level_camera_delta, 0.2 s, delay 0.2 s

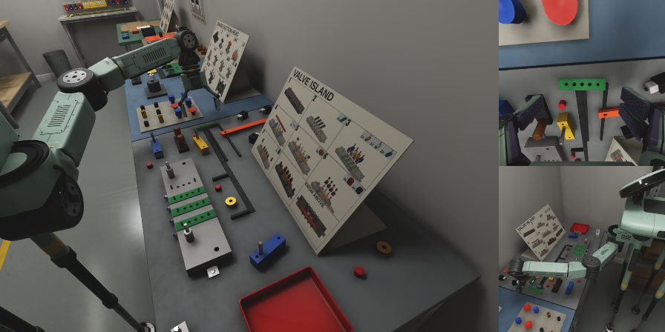R -210 452 875, 10 97 -24, 94 -2 33, 114. Base. Camera 517, -4 64 77, 100 6 0

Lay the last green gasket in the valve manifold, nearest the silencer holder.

R499514504501498501500
